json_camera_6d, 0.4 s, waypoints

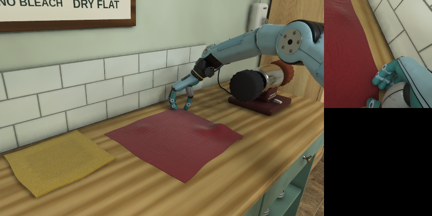R 76 -5 1016, -4 92 38, -100 -5 0, 26, tips 15 27 124, 21 68 125, 4 67 125, -13 68 122, -28 70 109. Camera 1285, 3 -92 -39
{"arm": {"position": [0.076, -0.005, 1.016], "rotation": [-0.019, 0.384, -0.923, -0.999, -0.046, 0.001], "gripper": 0.026, "thumb": [0.015, 0.027, 0.124], "index": [0.021, 0.068, 0.125], "middle": [0.004, 0.067, 0.125], "ring": [-0.013, 0.068, 0.122], "little": [-0.028, 0.070, 0.109]}}

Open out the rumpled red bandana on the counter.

{"arm": {"position": [0.079, -0.019, 1.006], "rotation": [-0.020, 0.385, -0.923, -0.999, -0.045, 0.003], "gripper": 0.041, "thumb": [0.014, 0.016, 0.124], "index": [0.021, 0.076, 0.125], "middle": [0.004, 0.075, 0.125], "ring": [-0.013, 0.075, 0.122], "little": [-0.027, 0.077, 0.109]}}
